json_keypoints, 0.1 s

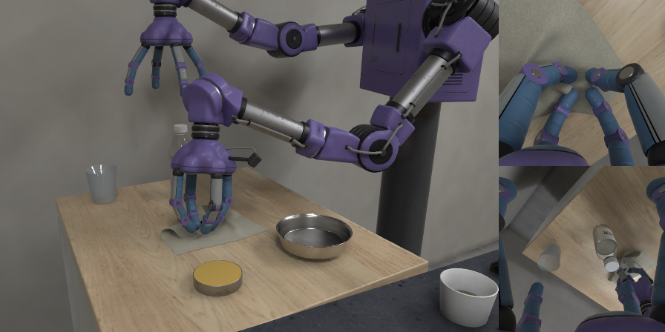R 737 0 275, 0 0 -100, -36 93 0, 195, tips 0 -110 179, 109 0 179, 0 109 179, -109 0 179. L 680 353 24, 9 22 -97, -39 90 17, 22, tips 0 20 179, 22 0 179, 0 -22 179, -21 0 179. Camera 721 1176 401, -17 -94 -29, -99 17 0
{"right": {"points": [737.3, 0.2, 394.9, 776.0, -100.2, 274.9, 698.6, 100.8, 274.9], "thumb": [0.0, -109.6, 178.9], "index": [109.4, 0.0, 179.0], "middle": [0.0, 109.4, 179.0], "ring": [-109.4, 0.0, 179.0]}, "left": {"points": [668.7, 326.2, 140.3, 671.5, 371.6, 27.2, 688.1, 333.4, 20.2], "thumb": [0.0, 20.0, 179.2], "index": [21.8, 0.0, 179.0], "middle": [-0.2, -21.8, 179.0], "ring": [-20.7, -0.2, 179.5]}}

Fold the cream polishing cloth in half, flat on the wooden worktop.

{"left": {"points": [668.8, 326.2, 140.0, 673.4, 367.0, 26.2, 686.0, 337.8, 20.8], "thumb": [0.0, 14.0, 179.2], "index": [16.8, 0.0, 179.0], "middle": [-0.2, -16.8, 179.0], "ring": [-14.8, -0.2, 179.4]}}
